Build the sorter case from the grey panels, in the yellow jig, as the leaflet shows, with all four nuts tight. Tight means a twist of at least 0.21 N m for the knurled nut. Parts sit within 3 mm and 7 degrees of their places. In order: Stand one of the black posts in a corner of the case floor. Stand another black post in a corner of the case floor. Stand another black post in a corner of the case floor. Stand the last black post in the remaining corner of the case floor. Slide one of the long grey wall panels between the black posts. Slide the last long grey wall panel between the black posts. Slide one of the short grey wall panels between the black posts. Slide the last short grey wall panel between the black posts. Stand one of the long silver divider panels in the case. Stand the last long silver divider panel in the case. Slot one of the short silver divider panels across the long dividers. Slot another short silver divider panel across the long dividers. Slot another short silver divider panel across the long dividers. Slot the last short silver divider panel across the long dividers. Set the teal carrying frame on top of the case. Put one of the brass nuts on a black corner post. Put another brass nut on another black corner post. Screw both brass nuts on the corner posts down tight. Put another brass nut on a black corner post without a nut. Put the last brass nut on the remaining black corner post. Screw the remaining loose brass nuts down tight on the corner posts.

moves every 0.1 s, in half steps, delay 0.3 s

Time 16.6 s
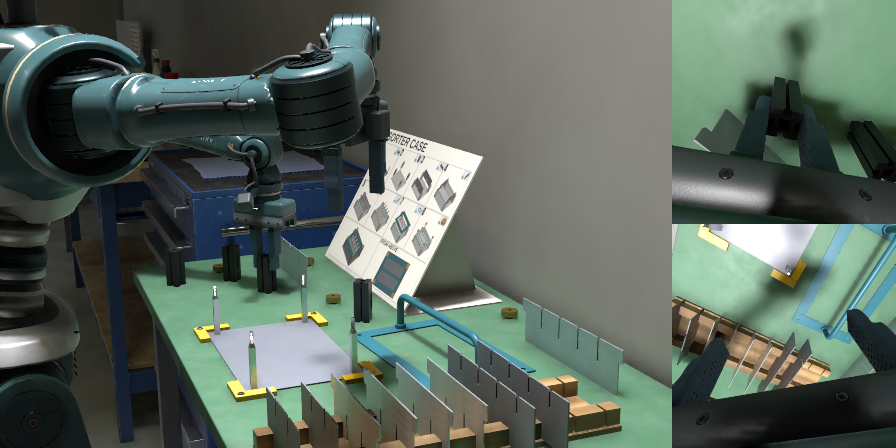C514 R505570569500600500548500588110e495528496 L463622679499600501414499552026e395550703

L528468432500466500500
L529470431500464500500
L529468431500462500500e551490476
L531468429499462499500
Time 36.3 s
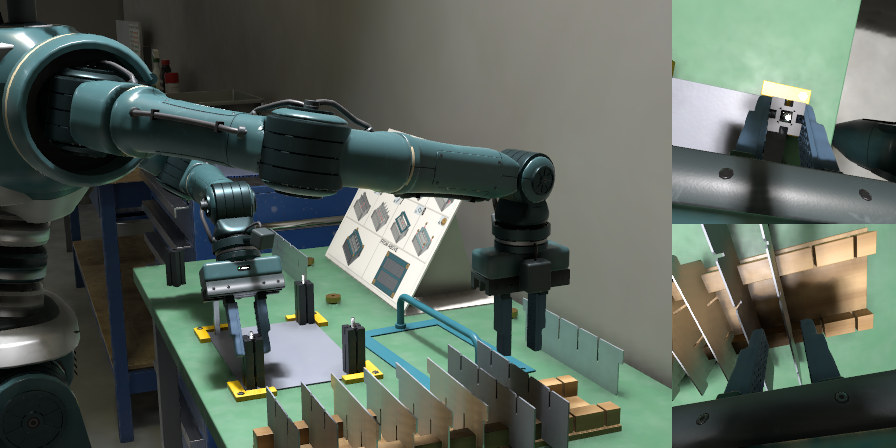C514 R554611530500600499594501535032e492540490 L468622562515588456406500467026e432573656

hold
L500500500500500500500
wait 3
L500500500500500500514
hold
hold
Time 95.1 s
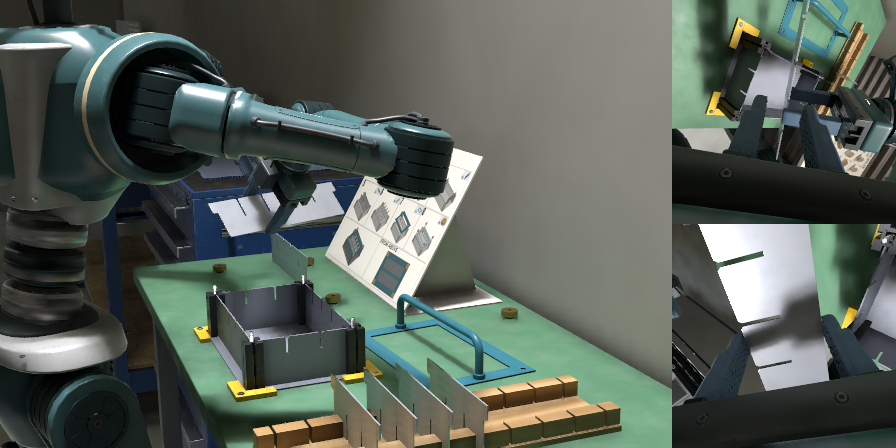C514 R465588632456574551548567444068e523550537 L462571653544573447542432440032e366541700

hold
L501502499
L508512490
L515522481500500500484
L518524481
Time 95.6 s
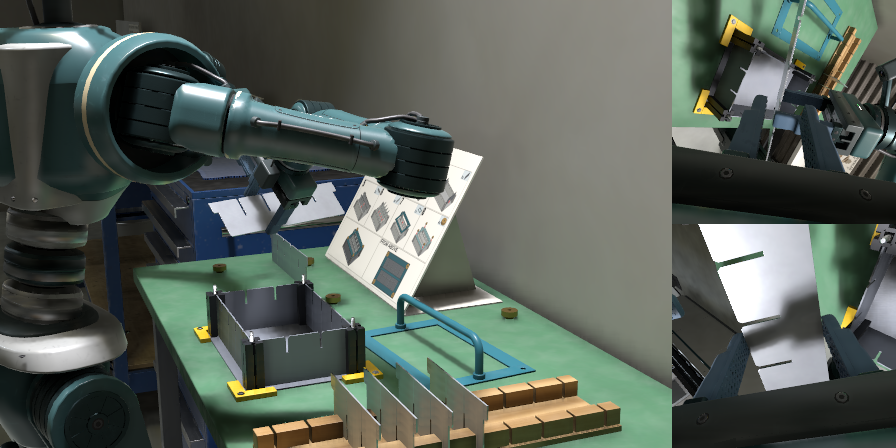C514 R465588632456574551548567443068e523550537 L464571651545571446545429445032e367541700

L515522484
L512518486
L511518485
L511520485
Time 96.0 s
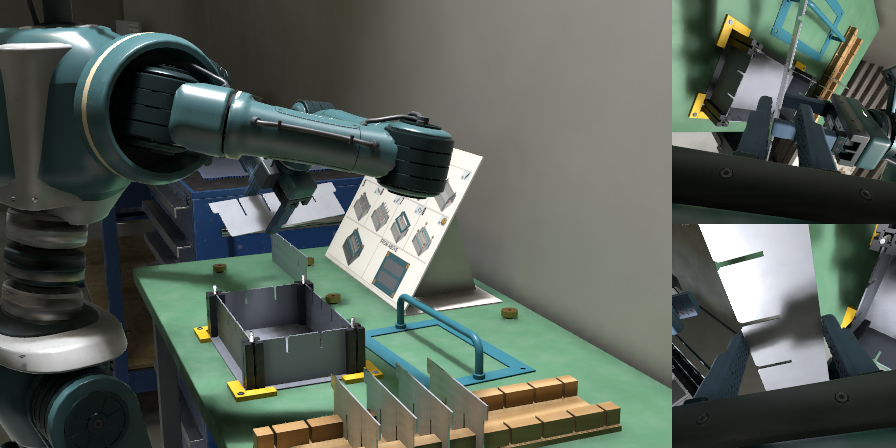C514 R465588632456574551548567443068e523550537 L467575648545571446545429445019e371543700

L511518485
L512518486
L512518486
L511518485
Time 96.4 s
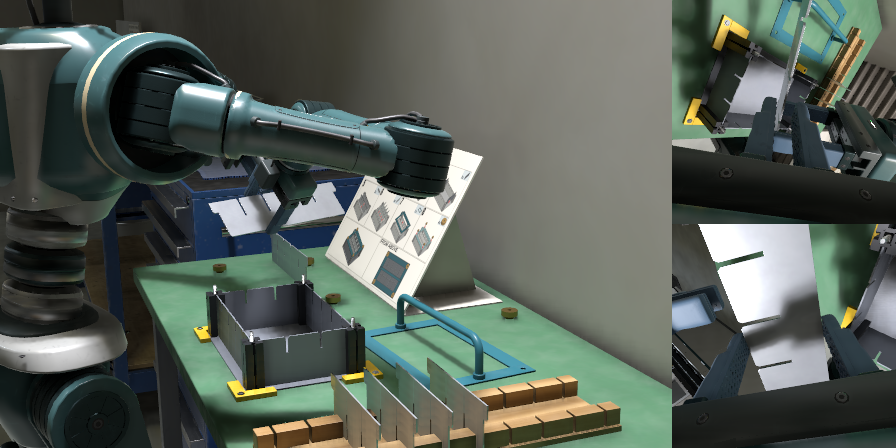C514 R465588632456574551548567443068e523550537 L469579645545571446545429445016e374545700

L511518485
hold
hold
L500500500
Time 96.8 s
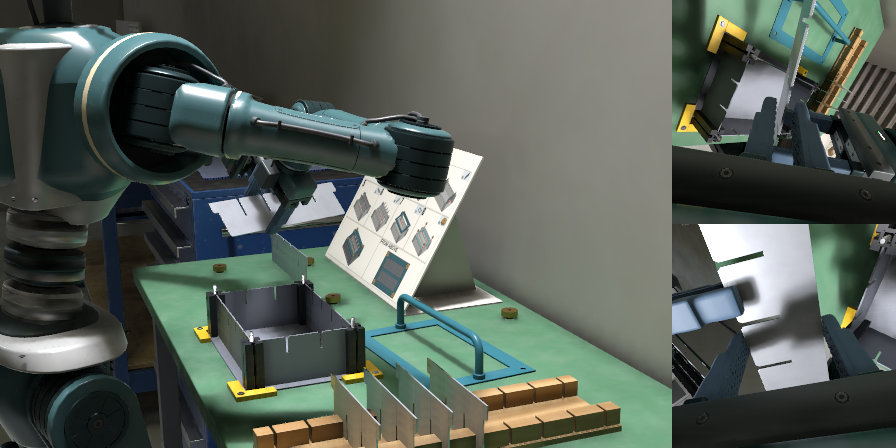C514 R465588632456574551548567443068e523550537 L472583642545571446545429445016e378547700

L500500500500500500484
hold
hold
hold
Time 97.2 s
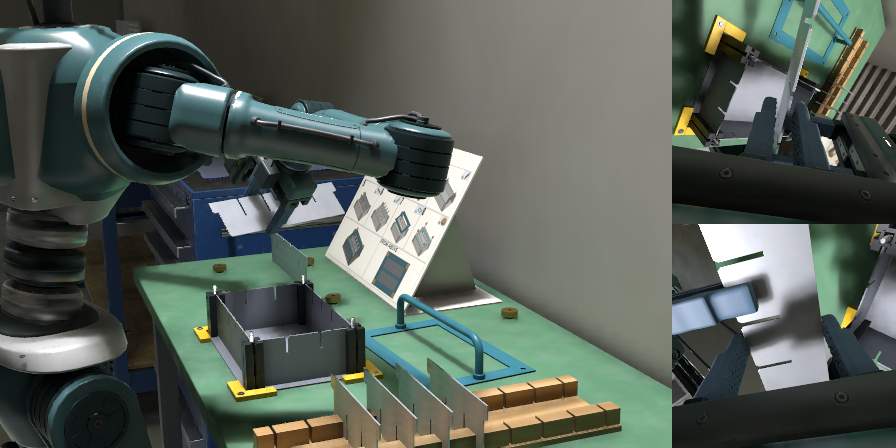C514 R465588632456574551548567443068e523550537 L473585641545571446545429445016e379548700

hold
hold
R500500500500500500516
hold
hold
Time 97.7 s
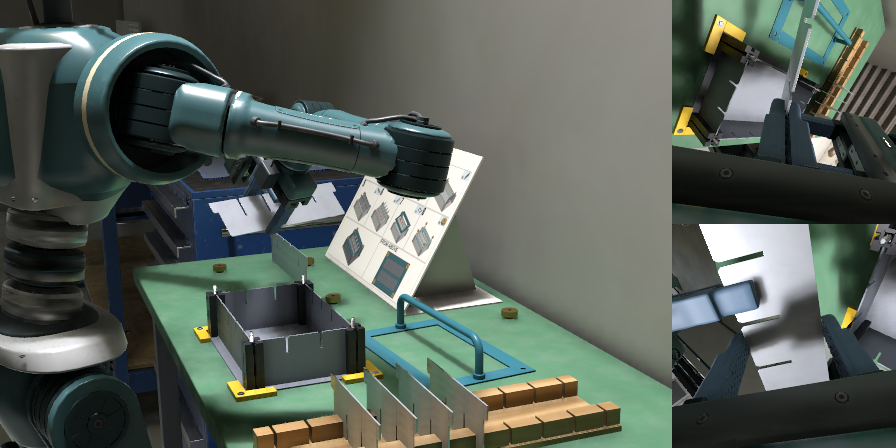C514 R465588632456574551548567443068e523550537 L473585641545571446545429446002e379548700

hold
R503494495
R511484488
R515474481
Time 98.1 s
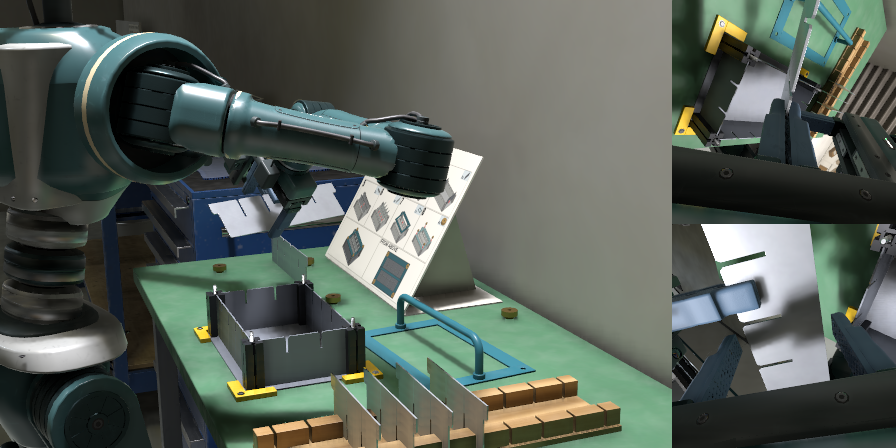C514 R465588632456574551548567443084e523550537 L473585641545571446545430445002e379548700

R517468477
R518470478
R517474482
R511482488
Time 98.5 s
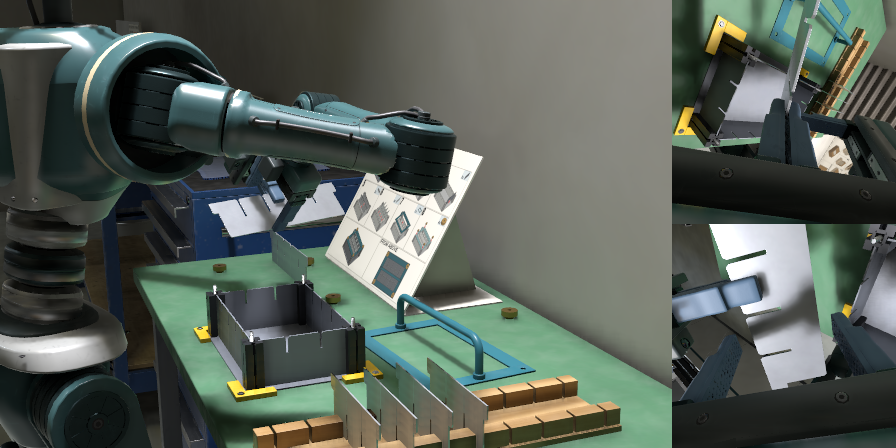C514 R467585630456574551548567443084e523548534 L473585641545571446545430445002e379548700

R505490493
hold
hold
hold
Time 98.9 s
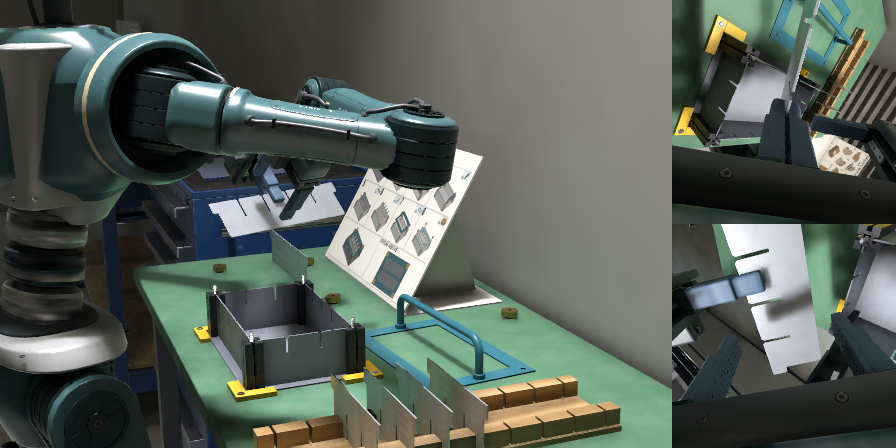C514 R471579626456574551548567443084e523546529 L473585641545571446545430445002e379548700

R514502474496500496500
R531504445489500491500
R545506422485500486500
R553510409480500483500
R556512404478500482500e483468424
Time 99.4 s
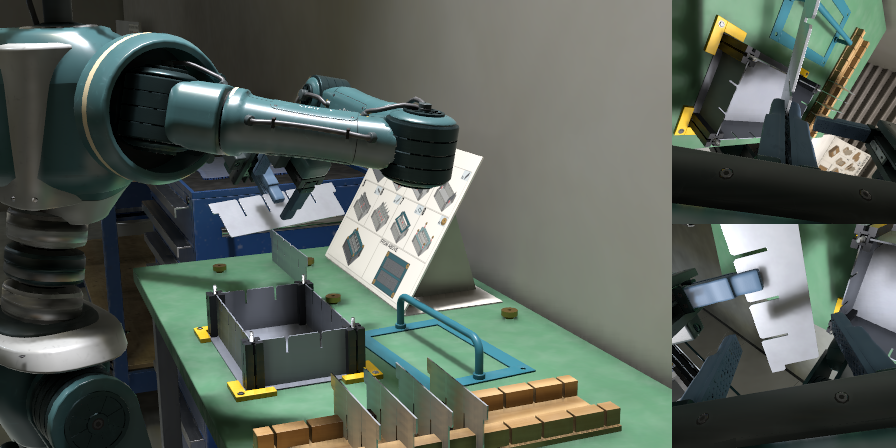C514 R472579624457575550549566442084e523545526 L473585641545571446545430445002e379548700

R558512403478500482500
R558514400478500482500
R556516401478500482500
R558516403477500483500
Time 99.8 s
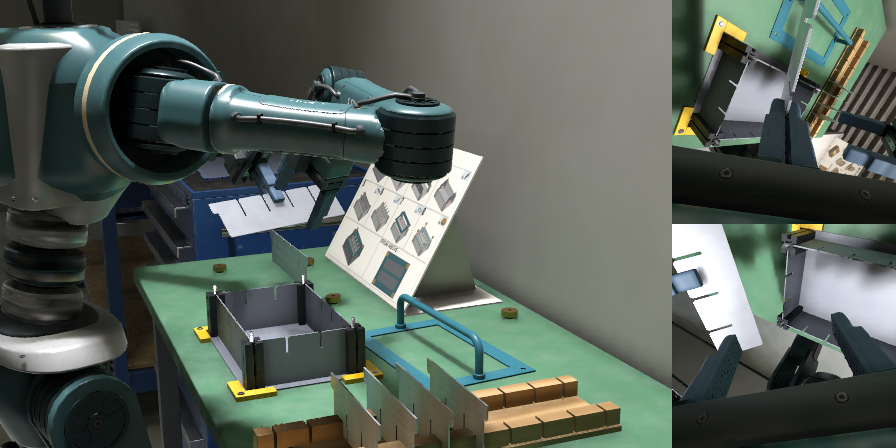C514 R482580608465584541554554436084e520539511 L473585641545571446545430445002e379548700

R559514401477500483500
R559514401478500482500
R559514401478498482500
R558514403478498482500
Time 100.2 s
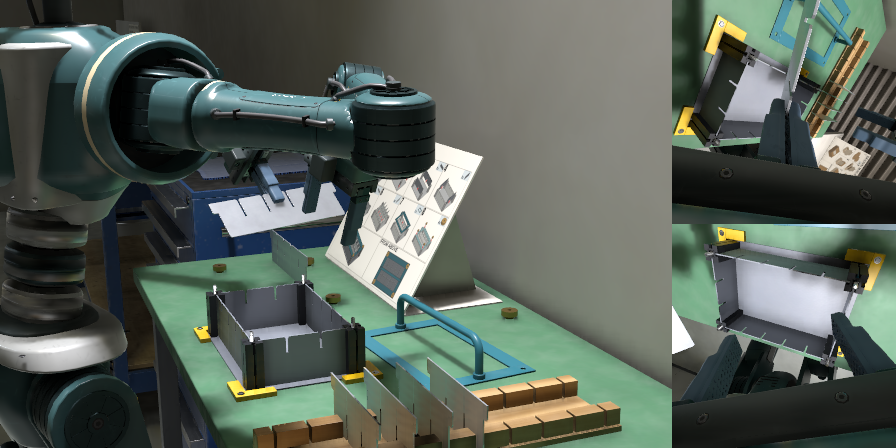C514 R494583586477594527560535428084e513536495 L473585641545571446545430445002e379548700

R556514407478500482500
R547512420481500485500
R534508442486500491500
R520504468492500494500
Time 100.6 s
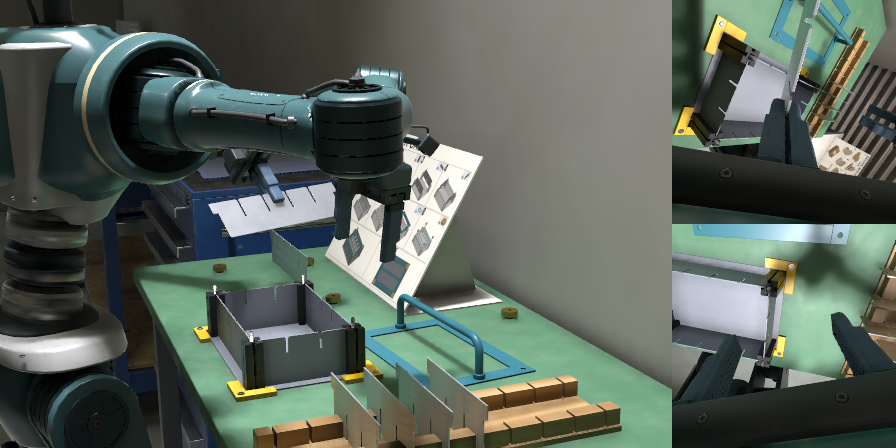C514 R508586562491599510564513425084e504534482 L473585641545571446545430445002e379548700

hold
L500498500
hold
L500496500
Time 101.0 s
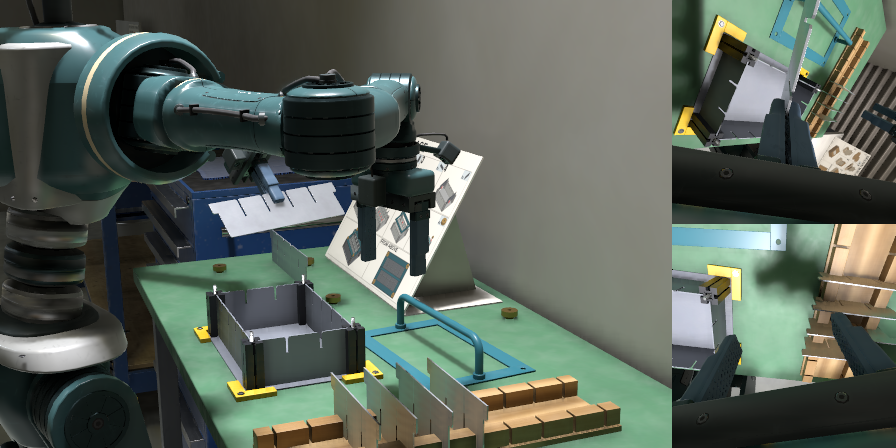C514 R516588549499600500565500424084e498532476 L473585641545571446545430445002e379548700

L500484500
L500472497501500499500
L502472490510508496500
L504480480519518494500
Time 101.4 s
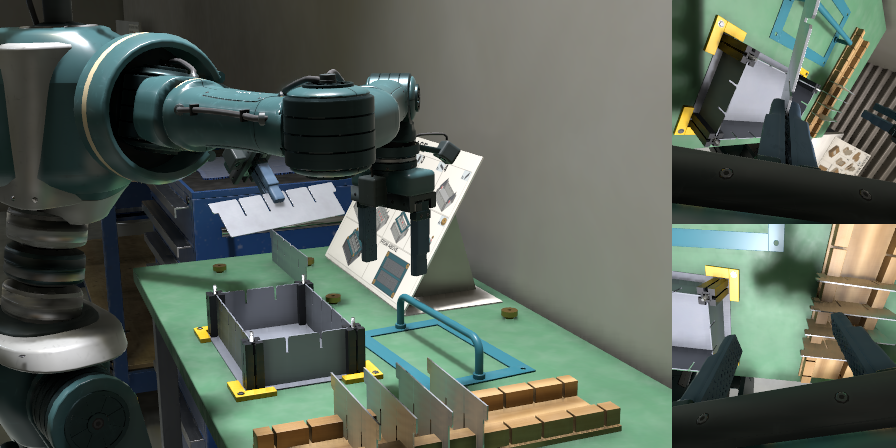C514 R516588549500600499565500424084e498533476 L473585641545571446545430445002e379547700

L507496475523524493500
L507508472525526491500
L507514472525526491500
L507516472523528493500
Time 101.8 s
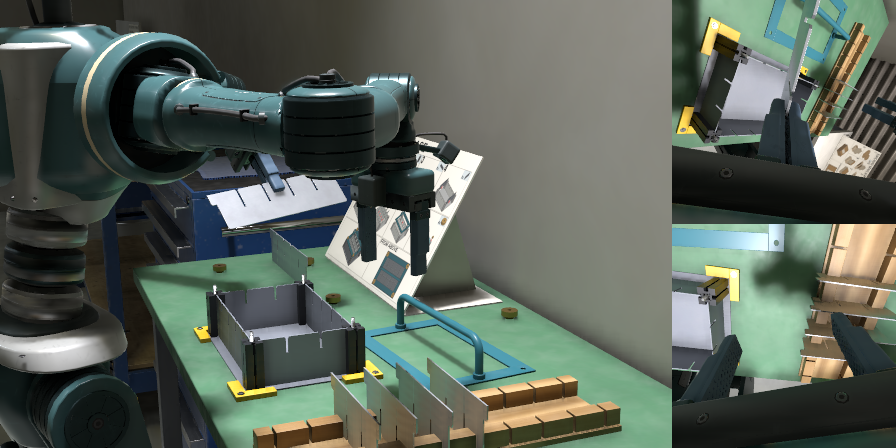C514 R516588549500600499565500424084e498533476 L473579639543574449540433437002e382544700

L506516473523528493500e543488491
L506514473524528494500
L506514473523530496500
L507512472523530496500
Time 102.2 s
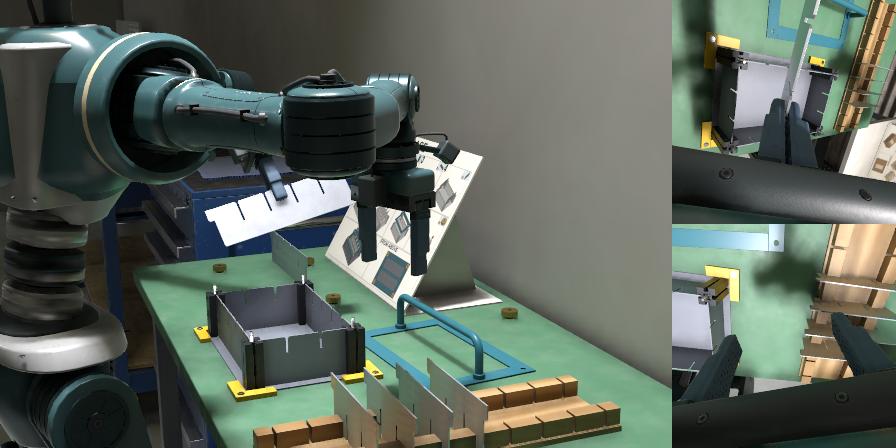C514 R516588549500600499565500424084e498533476 L475582633538581455521445420002e392543698

L504510472523530496500
L504510472521530497500
L506510473520532498500
L506510473520532498500
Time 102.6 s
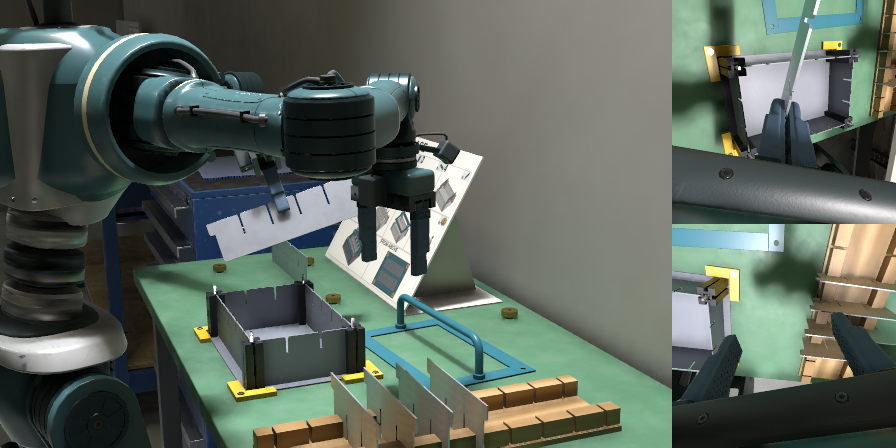C514 R516588549500600499565500424084e498533476 L476586627532587462500460408002e402541696

L504512472520532498500
L504512472519532497500
L503510473517532498500
L504512475517532501500
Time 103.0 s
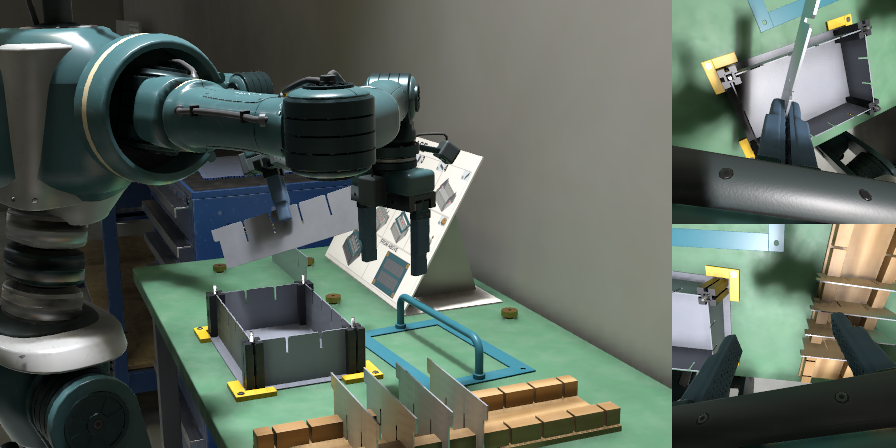C514 R516588549500600499565500424084e498533476 L478588621525592470477475406002e412539691

L506514473517534501500
L504514472517534501500
L503512473515534502500
L504512475515534502500
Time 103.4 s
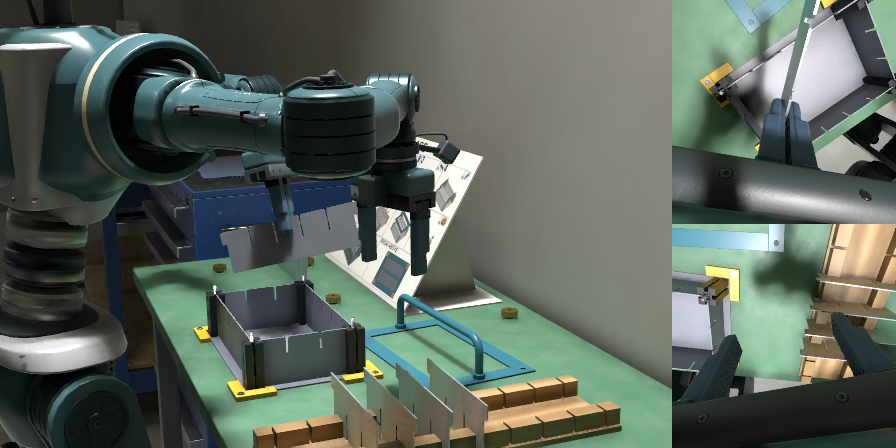C514 R516588549500600499565500424084e498533476 L478591616520595477457487411002e421537685

L504512475515534502500
L504512475514534504500
L504510475512534505500
L503512476512536505500
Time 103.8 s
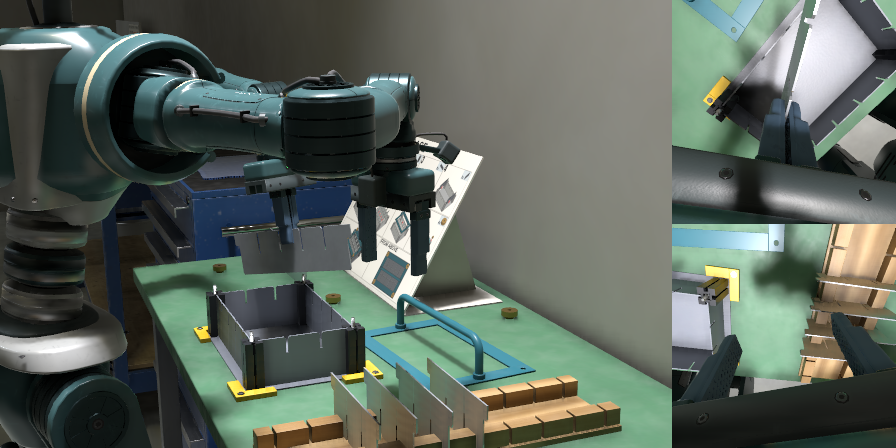C514 R516588549500600499565500424084e498533476 L480595609512598486432498426002e430535678

L503512476511536506500
L504510478511532506500
L504508480510526505500
L502504487507518505500
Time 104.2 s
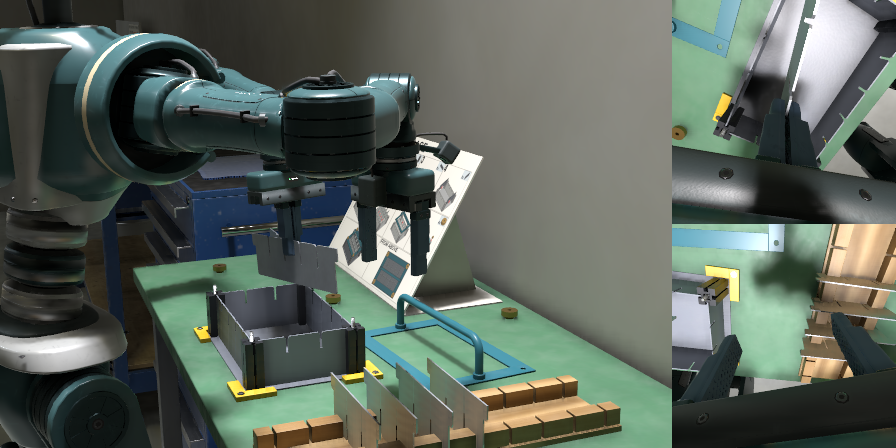C514 R516588549500600499565500424084e498533476 L481598604506600494415502447002e437535670

L500502494503510503500
R500500500
hold
hold
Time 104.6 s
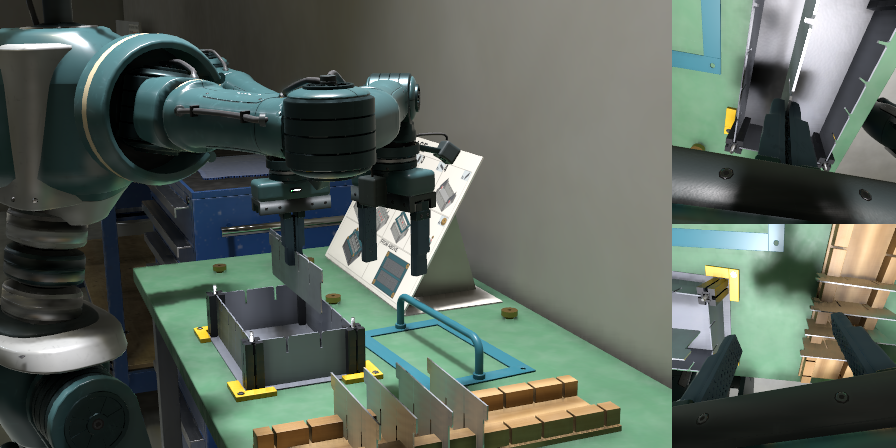C514 R516588549500600499565500424084e498533476 L481600600501600501406501465002e442535663

L500512500
L499526501
L499528501
L500522500
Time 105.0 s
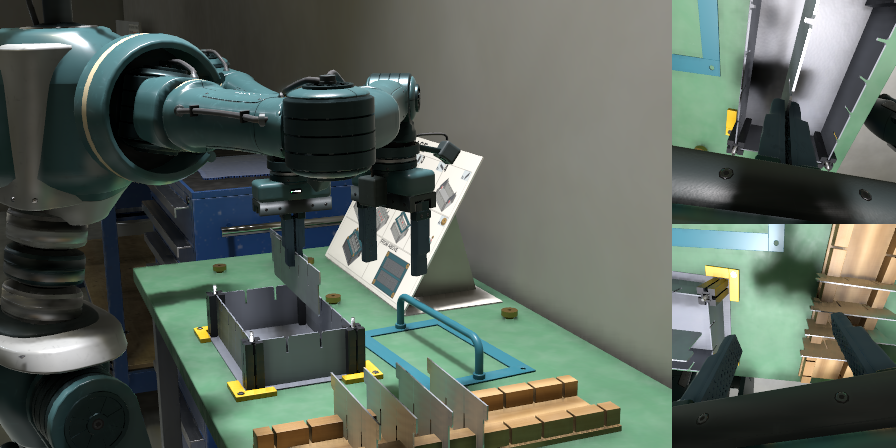C514 R516588549500600499565500424084e498533476 L481600600500600501406501467002e442535662

L500518500
L500520500
L500530500
L500536500
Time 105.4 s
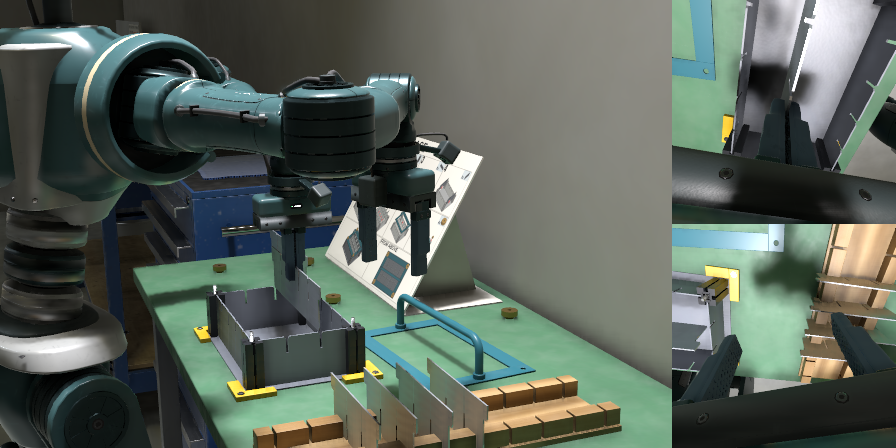C514 R516588549500600499565500424084e498533476 L481606600500600501406500466002e442538662

L500538500
L500540500
L500538500
L499534499
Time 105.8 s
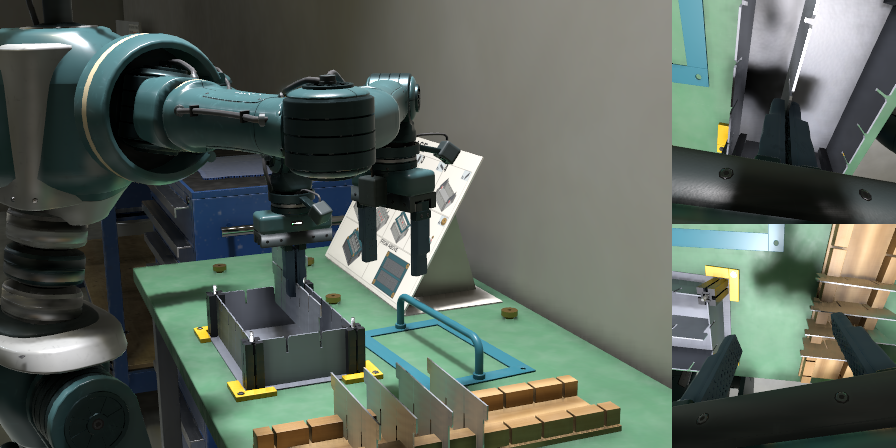C514 R516588549500600499565500424084e498533476 L481613600500600501406500467002e442541661

L500526500
L499516501
L500508500
hold
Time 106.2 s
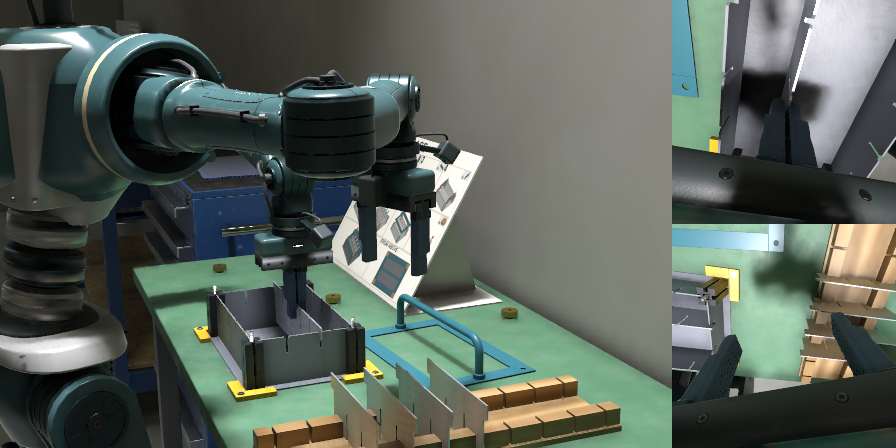C514 R516588549500600499565500424084e498533476 L481621600500600501406500467002e442546660

hold
hold
L500498500
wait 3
L500500500500500500514
hold
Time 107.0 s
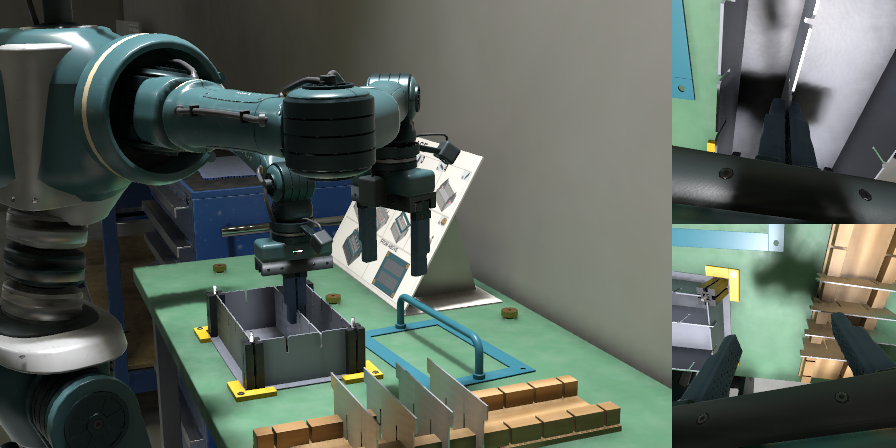C514 R516588549500600499565500424084e498533476 L481623600500600501406500467002e442547660

hold
hold
L500488500
L500456500
L500432500
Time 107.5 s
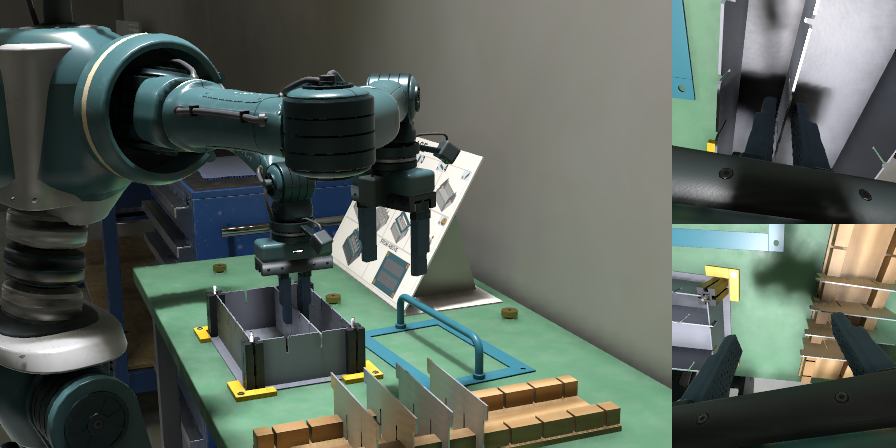C514 R516588549500600499565500424084e498533476 L481623600500600501406500467016e442547660

L499424499501502501500
L497440500501506501500
L500476500500510500500
L501504501500512500500
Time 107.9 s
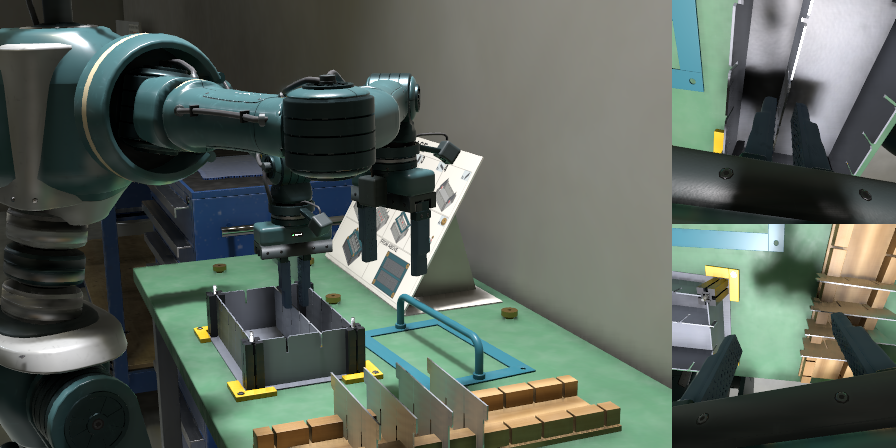C514 R516588549500600499565500424084e498533476 L481616600500600501406501467016e442542661

hold
L500504500
hold
hold
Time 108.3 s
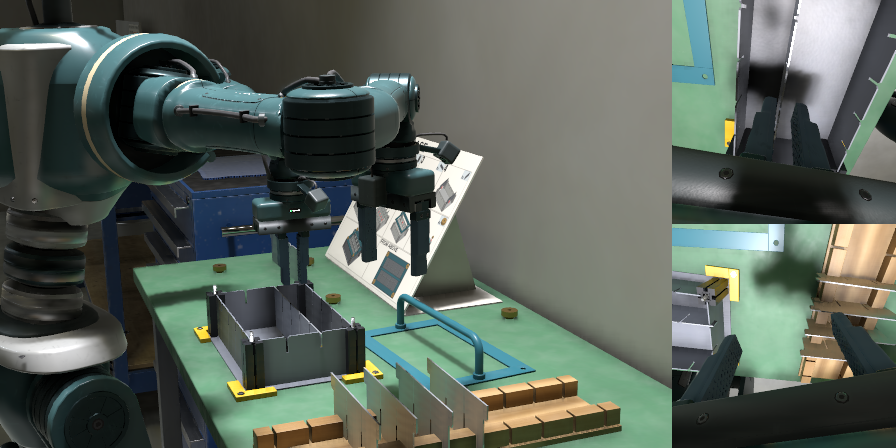C514 R516588549500600499565500424084e498533476 L481607600500600501404501473016e442538662

B500500497
B499500484
B498500467
B497501453
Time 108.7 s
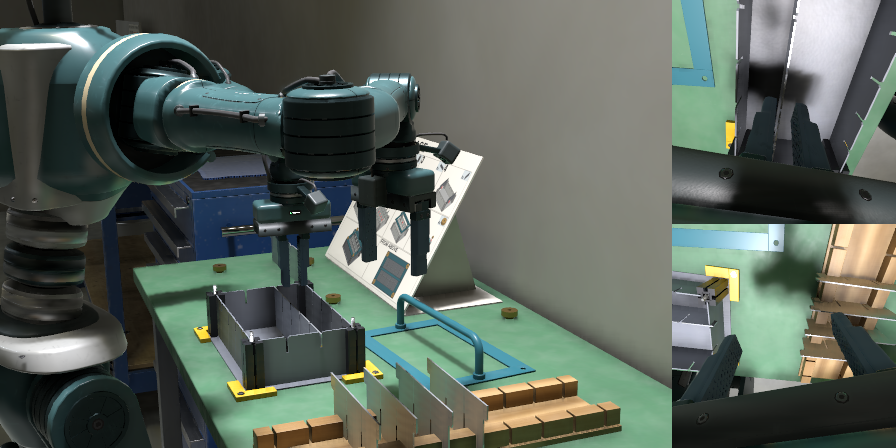C514 R516588549500600499565500424084e498533476 L481608600500600501404500474016e442539662

B497501449
B497501456
B498500472
hold
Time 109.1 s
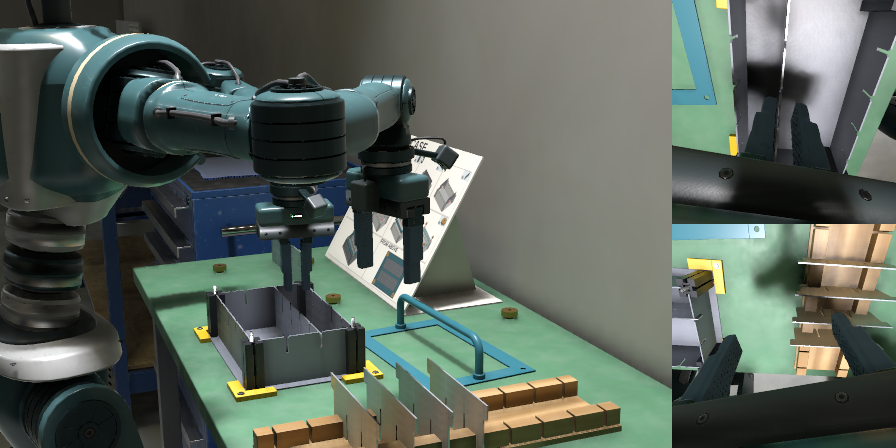C514 R514588541500600499560500420084e489533468 L482608594500600501402500480016e449539657

hold
hold
hold
hold
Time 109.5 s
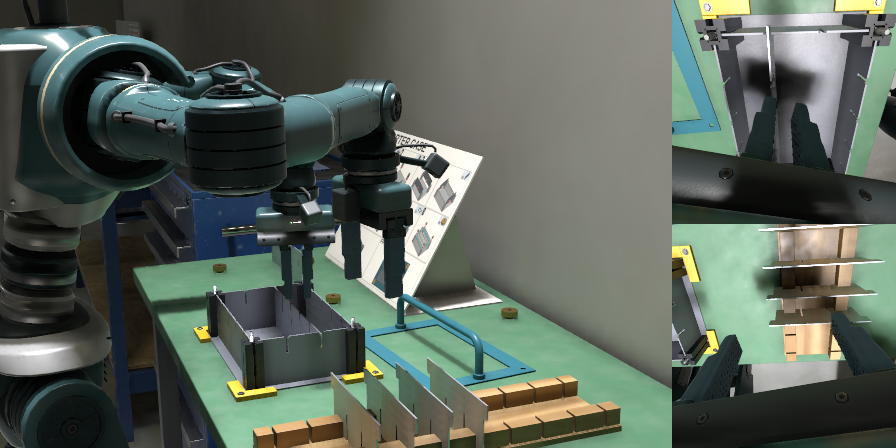C514 R509588528500600500550500414084e478533460 L483608584500600501400500491016e456539652

R503506497500490500460 L497500530500498500516
R506510495500480500460 L495502561500496500500
R509514492500472500460 L492502587500494500500
R512518489500468500460 L490502603500494500500
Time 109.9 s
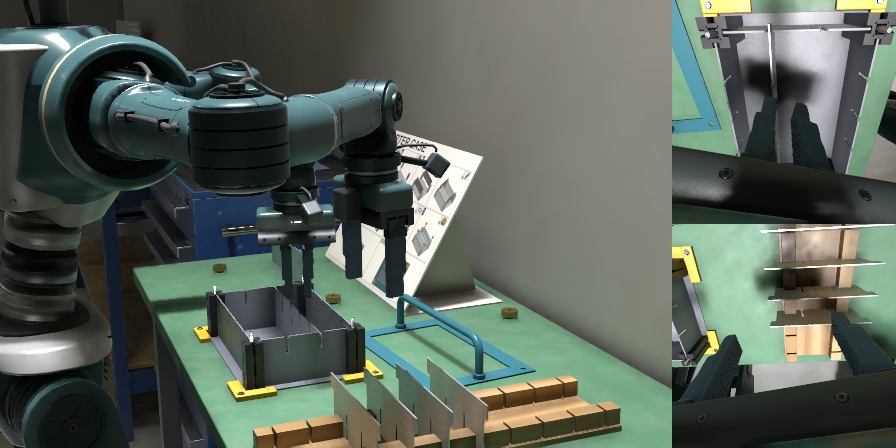C514 R509588529500600500551500414084e478533460 L483608585500600501400501491016e456539652

R515522489500464500466 L490502611500494500500
R515520489500464500500 L490502611500494500500
R512520489500464500500 L490502611500494500500
R512520489499464499500 L490502611501494501500
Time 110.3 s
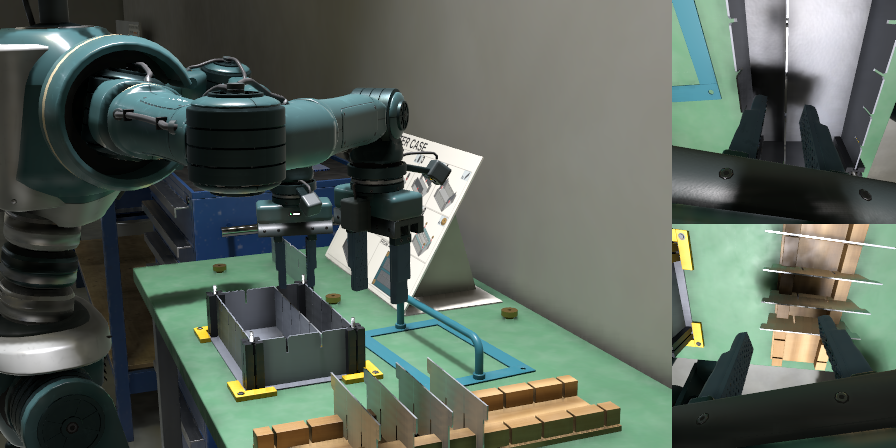C514 R511591527499600500566500425057e478533460 L482608602501600501401501487032e449538667

R513520491499464499500 L490504609501492501500
R513520491500464500500 L490504609500492500500
R513520491500464500500 L491504610500494500500
R513520491500464500500 L490504611501494501500
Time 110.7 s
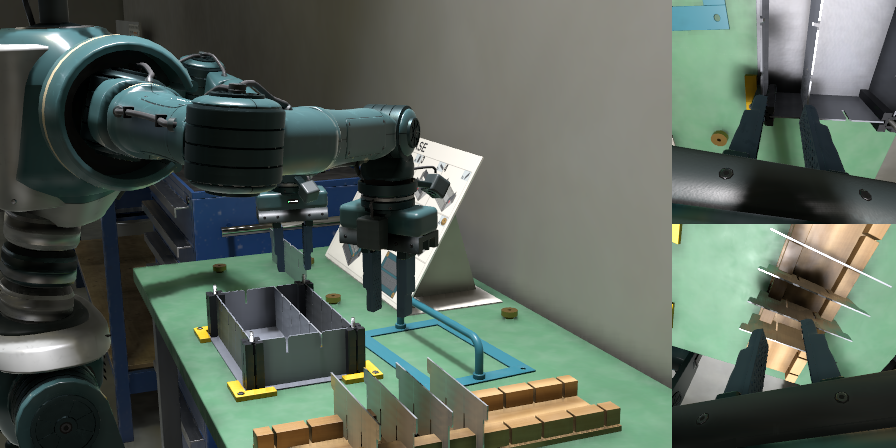C514 R514596525500600499584500446032e477533459 L479609627501600501402501482032e435536684

R513520491500464500500 L488504610501494501500e439494534
R513520491500464500500 L488504610500492500500e442492528
R512520492500464500500 L490504611500492500500e443496524
R512520492500464500500 L491504610500494500500e448496520
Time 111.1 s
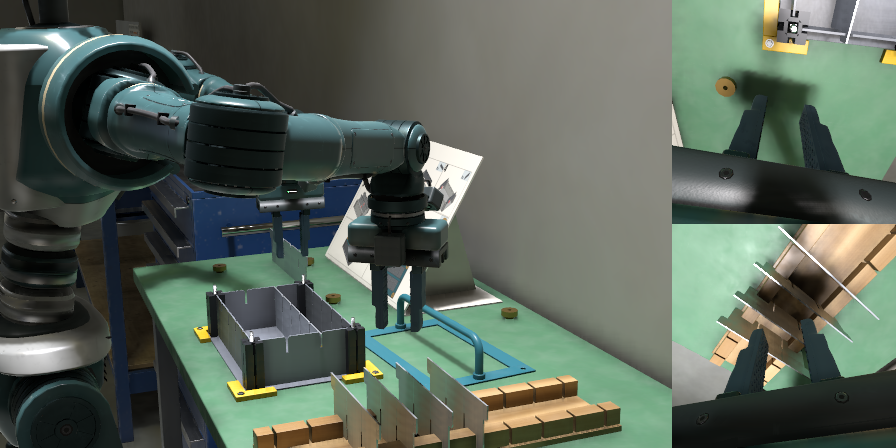C514 R516600523500600499595500468032e478533460 L478609647501600500402501478032e420536695

R512520492500464500500 L490506611500494500500
R513520491500464500500 L490506611501494501500
R512520492500464500500 L489506607501492501500
R512520492500466500500 L490506603501492499500
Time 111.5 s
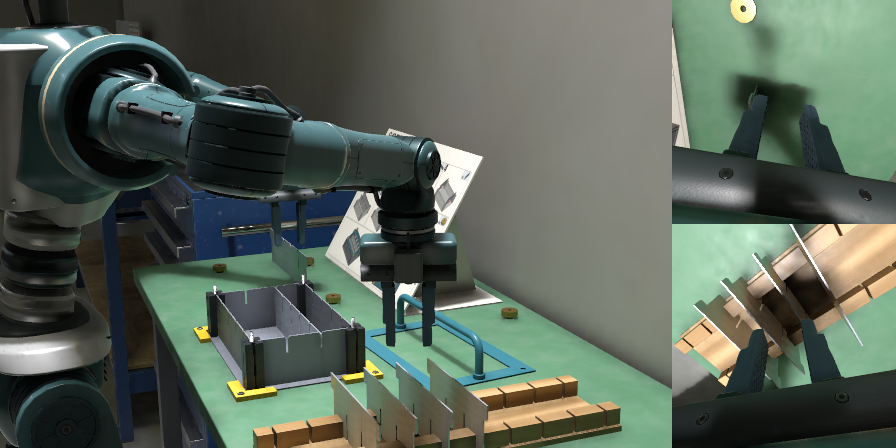C514 R519605521499600499600501499032e478534460 L475610674500600500404500472032e408535700

R509516495500472500500 L491504586
R506510495500480500500 L494502562500496500500
R503506497500490500500 L497502532
R501502499
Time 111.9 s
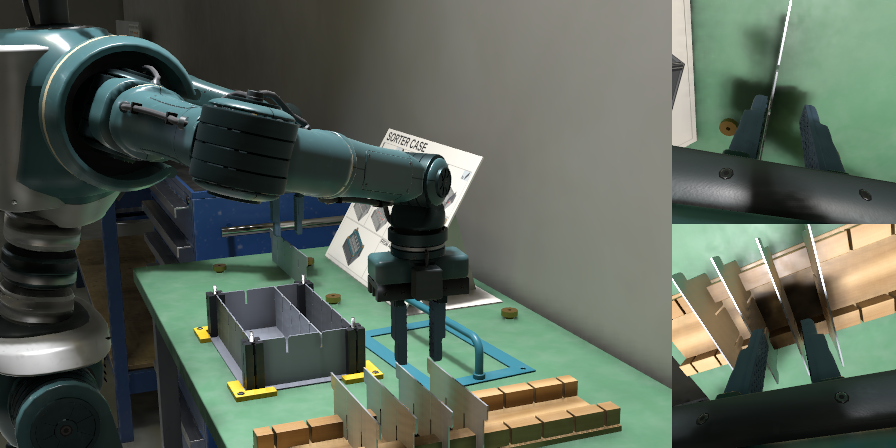C514 R522609519499600499597501526032e479534461 L473612698500600500406500467032e401536702

hold
hold
L501522501
L501546501501500499484
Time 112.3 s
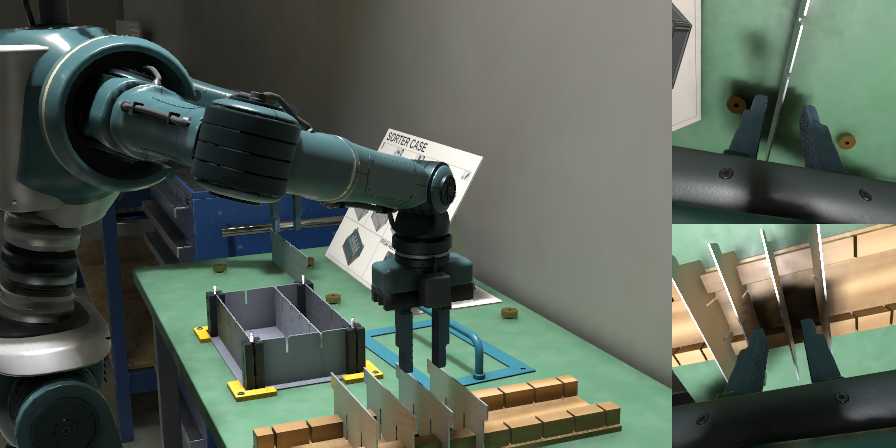C514 R523611518499600499594501535032e480535461 L472612706500600500406500466032e400536702

L500554500
L500546500
L501528499
hold
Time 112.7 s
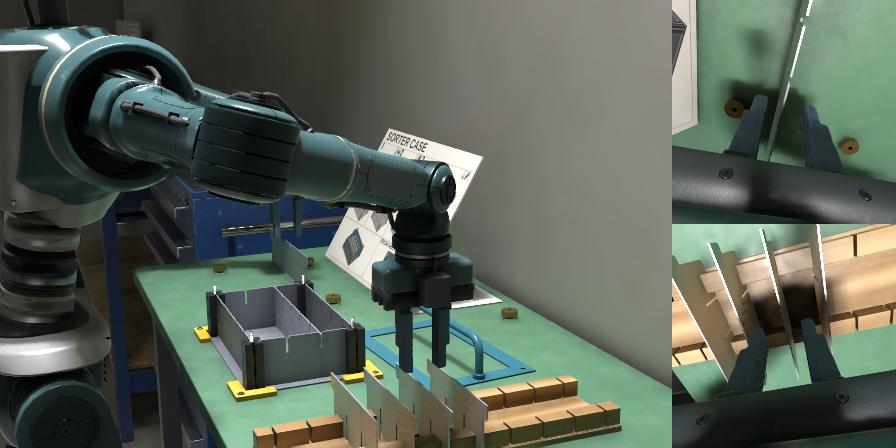C514 R523611518499600499594501534032e480535461 L472617707500600500406500466031e401538702

hold
L499500501500500500484
hold
L500500500
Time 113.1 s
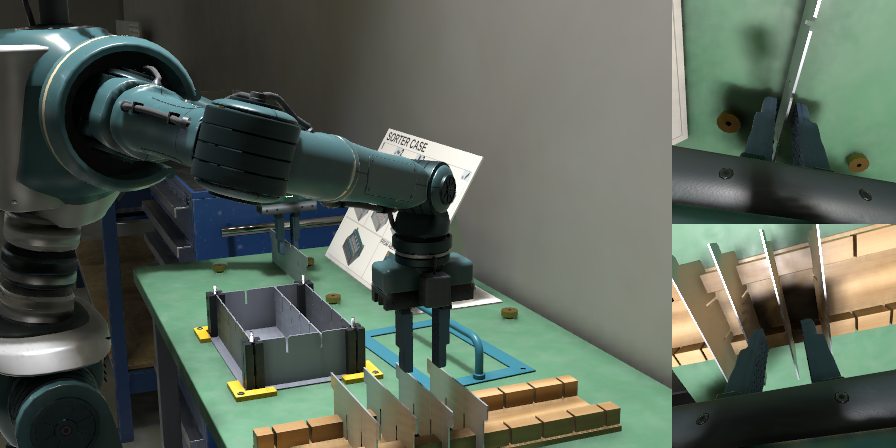C514 R523611518499600499594501534032e480535461 L472623706500600501406501466016e402541701

hold
hold
hold
hold
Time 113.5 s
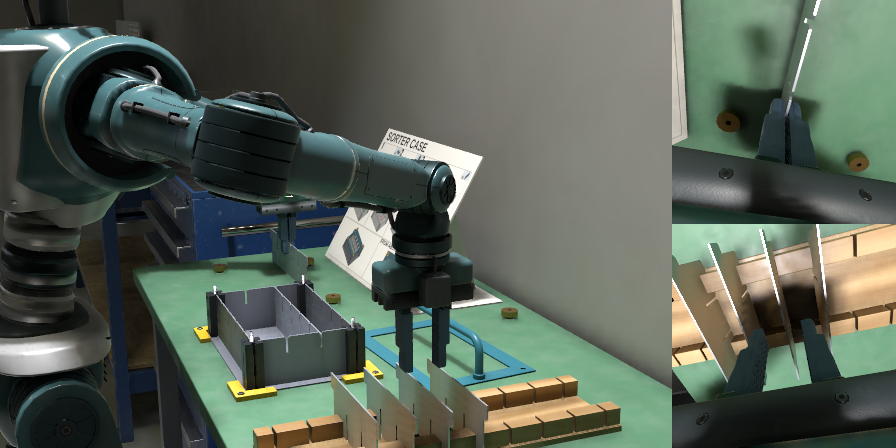C514 R523611518499600499594501534032e480535461 L472623707500600501406501466002e402541701

hold
L500486500
L502468496
L501444477e496470504
L498430453
L497432430
L497444416
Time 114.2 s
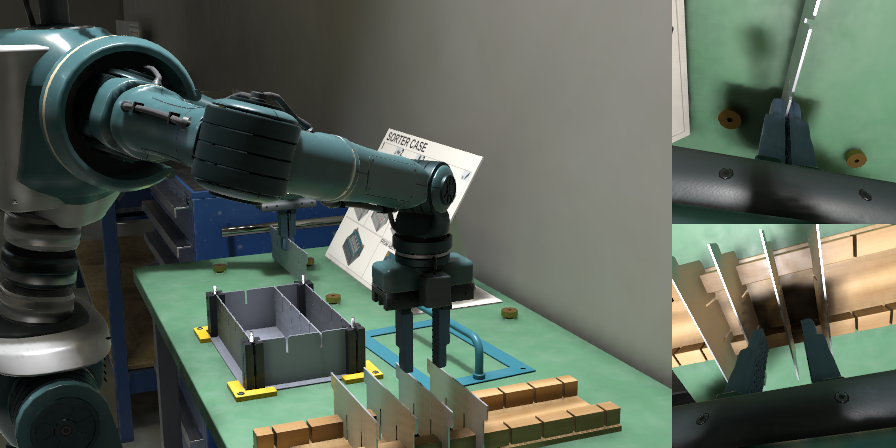C514 R523611518499600499594501534032e480535461 L472620706500600501406501466002e401540702

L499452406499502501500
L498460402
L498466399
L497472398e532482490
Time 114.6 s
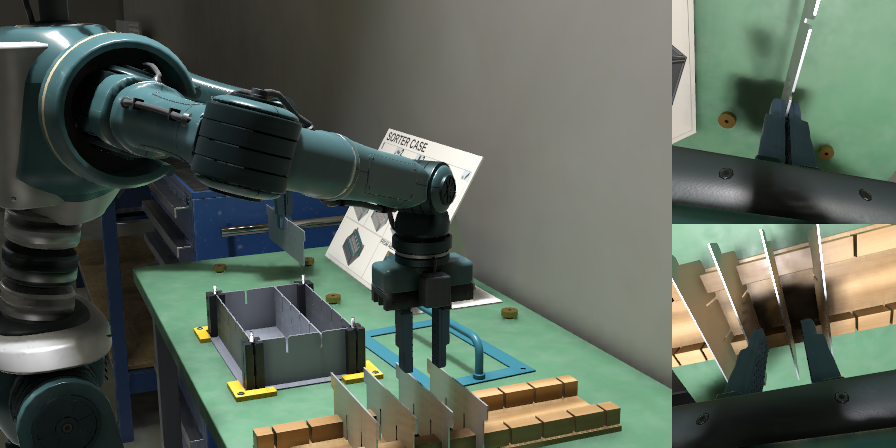C514 R523611518499600499594501534032e480534461 L471607693501600501406501466002e399533702

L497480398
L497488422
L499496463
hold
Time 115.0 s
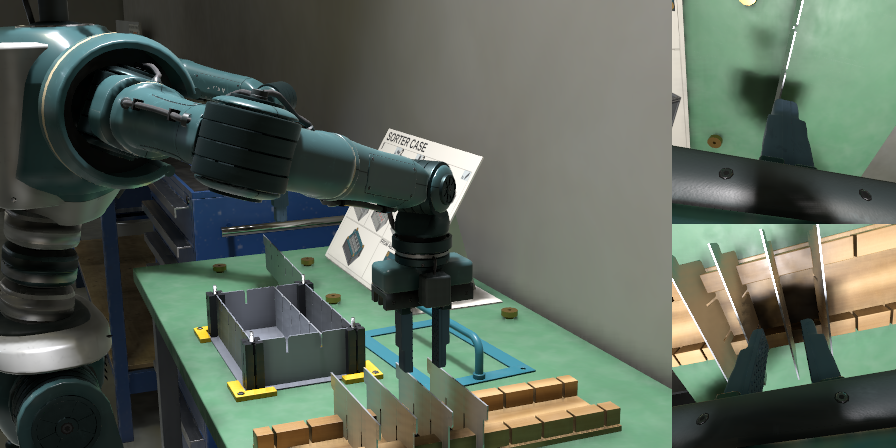C514 R523611518499600499594501534032e480534461 L471599671501600501406501466000e404530701

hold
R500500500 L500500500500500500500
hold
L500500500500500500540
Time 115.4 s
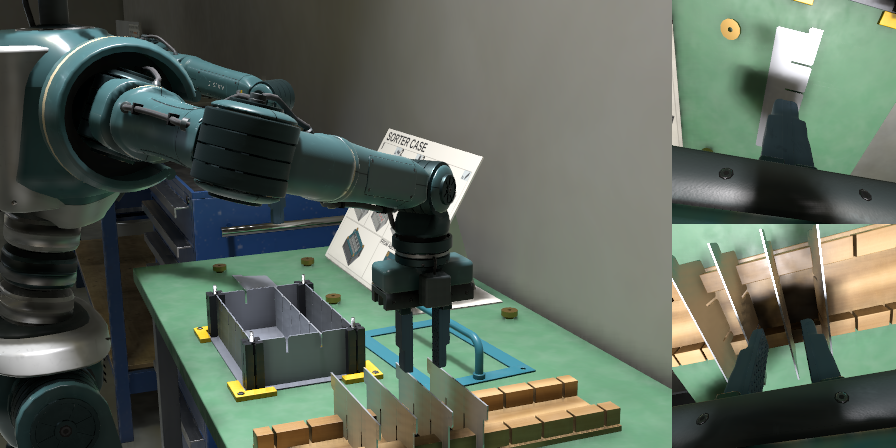C514 R523611518499600499594501534032e480535461 L471598660500600501406501466000e409529700

L499514501500500500540
L496534504500500500540
L491556508500500500540
L488574511500500500540
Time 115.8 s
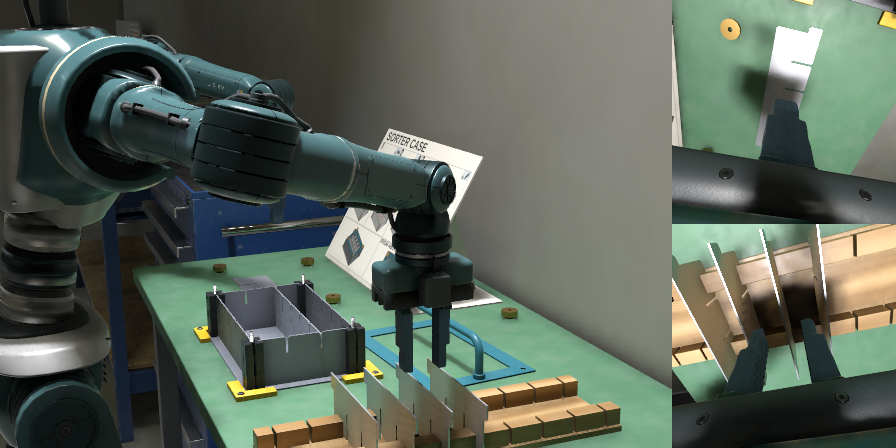C514 R523611518499600499594501534032e480535461 L471598660500600501406501466003e409529700

L488582511500498500540
L488584511500498500540
L490572509500500500540
L491554508500500500533
